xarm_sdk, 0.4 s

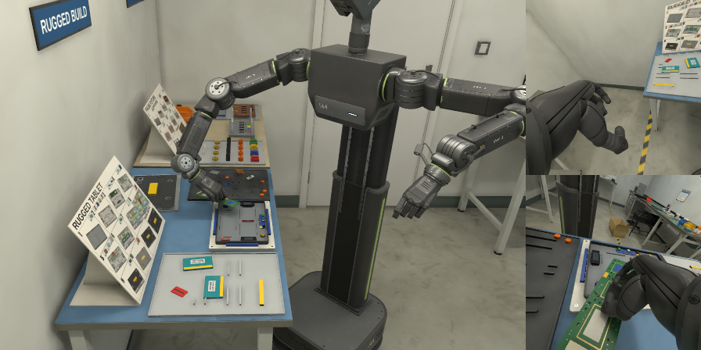R 383 -323 54, -35 -12 -93, -31 95 -1, 10, tips 15 23 91, 15 53 92, 6 38 54, -8 36 48, -18 35 44. L 400 374 307, 0 -31 -95, -100 0 0, 30, tips 13 -10 91, 13 -69 92, 5 -37 62, -8 -33 56, -18 -32 49. Base. Camera 1325 710 875, -67 -58 -46, -66 75 3
right.set_servo_cartesian([383.2, -322.6, 54.4, -179.7, -21.4, -162.3])
right.set_gripper_position(101)
right.move_thumb(15.1, 23.5, 90.6)
right.move_index(14.6, 53.4, 92.1)
right.move_middle(5.6, 38.0, 53.9)
right.move_ring(-8.1, 36.2, 48.1)
right.move_little(-17.9, 34.8, 43.9)
left.set_servo_cartesian([399.7, 374.0, 306.6, -180.0, -18.0, -90.0])
left.set_gripper_position(314)
left.move_thumb(13.1, -10.4, 90.6)
left.move_index(13.2, -68.8, 91.7)
left.move_middle(5.4, -36.6, 62.2)
left.move_ring(-8.1, -33.4, 55.6)
left.move_little(-18.2, -32.2, 49.5)
base.move(0.0, 0.0, 0.0)

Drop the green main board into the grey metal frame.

right.set_servo_cartesian([399.2, -282.2, 54.8, -180.1, -21.1, -187.7])
right.set_gripper_position(0)
right.move_thumb(14.9, 31.5, 87.6)
right.move_index(16.6, 44.5, 87.1)
right.move_middle(5.6, 38.0, 52.9)
right.move_ring(-8.2, 35.5, 47.5)
right.move_little(-18.5, 34.8, 43.5)
left.set_servo_cartesian([399.7, 373.8, 306.7, -179.9, -18.0, -90.0])
left.set_gripper_position(316)
left.move_thumb(13.8, -10.3, 90.9)
left.move_middle(5.5, -36.9, 61.8)
left.move_little(-18.0, -32.3, 48.8)
base.move(0.0, -0.2, 0.0)
